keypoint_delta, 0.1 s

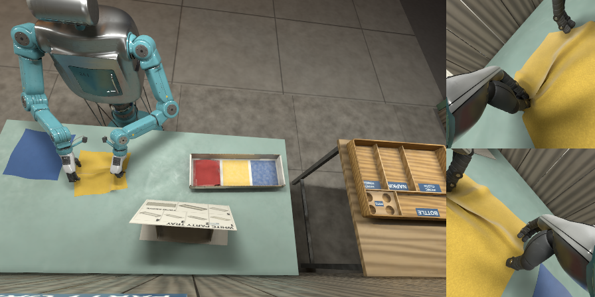R -575 1248 411, 0 100 -1, 10 -1 -99, 54, tips 15 12 125, 21 81 126, 4 81 125. L -378 1260 421, -1 100 -2, 11 2 99, 0, tips 15 -34 125, 22 -49 125, 5 -48 126. Base. Camera 2076, 11 90 42, 99 -13 0

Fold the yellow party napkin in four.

R500502496500500505501500496t500499500i500500500m500500500 L501506501500500504499500496t501489497i499506498m500503498
